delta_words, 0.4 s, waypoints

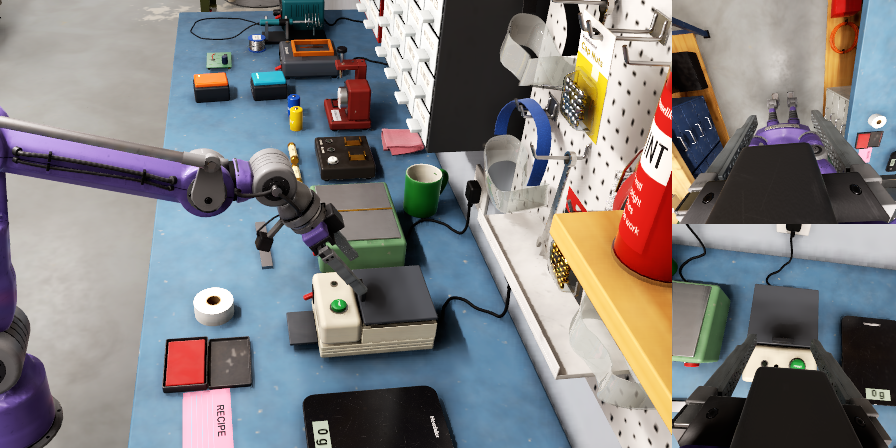R 56 790 939, 57 82 8, 14 0 -99, 80. L -698 526 1160, 0 100 0, 99 0 13, 80. Camera 932, 2 59 80, 100 -3 0

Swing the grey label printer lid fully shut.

R left 28 up 59 near 4 tipaway 0 L right 0
